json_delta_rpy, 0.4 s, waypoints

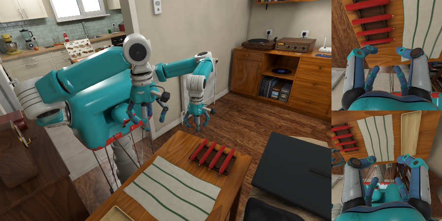R 478 -97 450, -1 0 -100, -71 -70 0, 63, tips 0 -38 123, 38 0 123, 0 38 123, -38 0 123. L 437 200 242, 0 0 -100, 71 -71 0, 56, tips 0 35 123, 34 0 123, 0 -34 123, -34 0 123. Base. Camera 863 -369 758, -64 57 -51, 71 70 -10

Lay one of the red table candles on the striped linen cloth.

{"right": {"position": {"x": -0.5, "y": -1.1, "z": 0.0}, "thumb": {"thumb_x": 0.0, "thumb_y": -0.2, "thumb_z": 0.0}, "index": {"index_x": 0.2, "index_y": 0.0, "index_z": 0.5}, "middle": {"middle_x": 0.0, "middle_y": 0.1, "middle_z": 0.5}, "ring": {"ring_x": -0.2, "ring_y": 0.0, "ring_z": 0.5}}, "left": {"position": {"x": 1.2, "y": 0.1, "z": -0.1}, "thumb": {"thumb_x": 0.0, "thumb_y": -0.4, "thumb_z": -0.4}, "index": {"index_x": 0.3, "index_y": 0.0, "index_z": 0.1}, "middle": {"middle_x": 0.0, "middle_y": -0.3, "middle_z": 0.1}, "ring": {"ring_x": -0.3, "ring_y": 0.0, "ring_z": 0.1}}, "base": {"forward": 11.4, "left": -2.3, "turn_left": 2.7}}
